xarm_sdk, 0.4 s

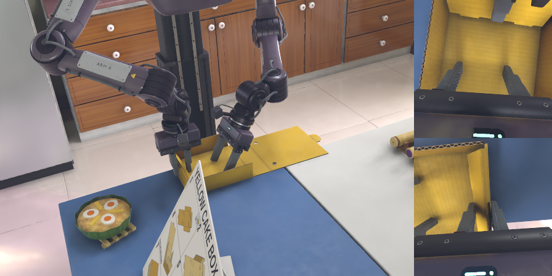R 369 -187 791, 0 0 -100, -3 -100 0, 25. L 384 -79 778, 2 -50 -86, -100 -3 0, 69. Base. Camera 1396 -459 1534, -81 28 -53, 38 92 -9
right.set_servo_cartesian([369.4, -187.4, 790.5, -179.9, 0.1, -1.5])
right.set_gripper_position(191)
left.set_servo_cartesian([383.9, -79.4, 778.0, -179.8, -30.3, -88.3])
left.set_gripper_position(533)
base.move(0.0, 0.0, 0.0)

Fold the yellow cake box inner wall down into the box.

right.set_servo_cartesian([369.3, -191.3, 789.8, -179.5, 0.4, -1.5])
right.set_gripper_position(76)
left.set_servo_cartesian([380.4, -79.1, 770.5, -180.1, -29.9, -88.5])
left.set_gripper_position(540)
base.move(0.0, -0.1, 0.0)
